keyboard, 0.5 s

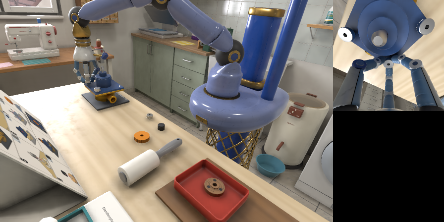R -325 326 838, 0 100 0, -65 0 -76, 19, tips 0 -17 146, 16 8 146, -14 10 146. Base. Camera 410, 3 48 88, 100 -6 0

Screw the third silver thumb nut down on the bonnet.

> e6 x15 middle 0 -1 -1
